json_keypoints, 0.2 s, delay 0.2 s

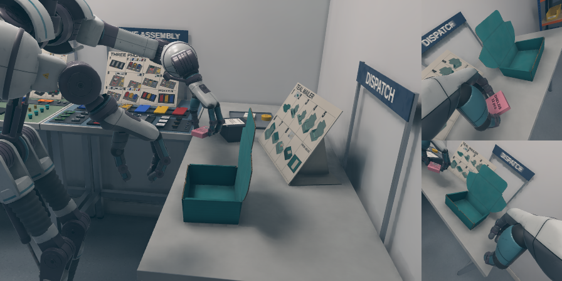R 483 -493 1049, 0 0 -100, 95 32 0, 36, tips 21 30 153, 30 86 154, 6 86 154. L 606 24 987, 0 0 -100, -82 57 0, 46, tips 22 -23 153, 30 -90 154, 6 -90 154. Base. Camera 672 -1303 1447, -3 93 -36, 100 5 4
{"right": {"points": [482.6, -492.9, 1169.0, 456.3, -501.7, 1049.0, 509.2, -483.9, 1049.1], "thumb": [21.3, 29.9, 153.3], "index": [30.0, 85.8, 154.3], "middle": [5.6, 86.3, 154.3]}, "left": {"points": [605.8, 23.7, 1106.5, 578.7, 42.2, 986.5, 633.1, 4.8, 986.6], "thumb": [21.5, -23.5, 153.1], "index": [29.9, -89.6, 154.4], "middle": [6.1, -90.1, 154.0]}, "base": [0.0, 0.0, 0.000]}

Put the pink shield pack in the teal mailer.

{"right": {"points": [482.6, -492.7, 1169.7, 456.4, -501.5, 1049.6, 509.5, -483.7, 1049.8], "thumb": [21.7, 29.8, 153.3], "middle": [5.7, 86.8, 154.3]}, "left": {"points": [583.6, -67.2, 1107.6, 566.4, -48.6, 987.5, 600.4, -86.9, 987.7], "thumb": [23.5, -44.2, 149.2], "index": [29.7, -75.6, 151.4], "middle": [6.1, -83.3, 152.0]}}
